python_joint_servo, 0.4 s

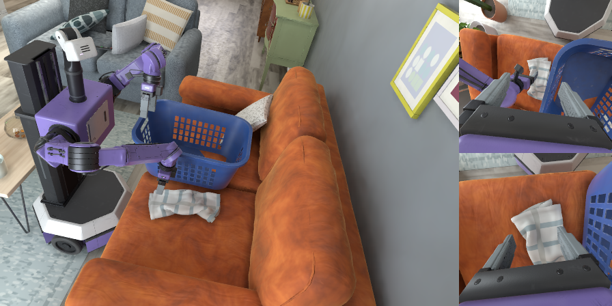R joints 130 32 47 102 -27 -86 67, 481 -149 174, -15 3 -99, -9 99 4, 80. L joints 135 22 93 90 101 110 -139, 379 -34 466, 0 -31 -95, 0 95 -31, 94. Torso joints 400. Camera 713 -1031 1202, 3 76 -65, 98 13 18
right.servo_j([2.268, 0.566, 0.827, 1.776, -0.469, -1.494, 1.175])
right.gripper.move(0.080)
left.servo_j([2.351, 0.385, 1.632, 1.565, 1.766, 1.920, -2.428])
left.gripper.move(0.094)
torso.move(0.400)

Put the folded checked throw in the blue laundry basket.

right.servo_j([2.297, 0.567, 0.796, 1.806, -0.400, -1.511, 1.260])
left.servo_j([2.350, 0.385, 1.632, 1.567, 1.766, 1.918, -2.426])
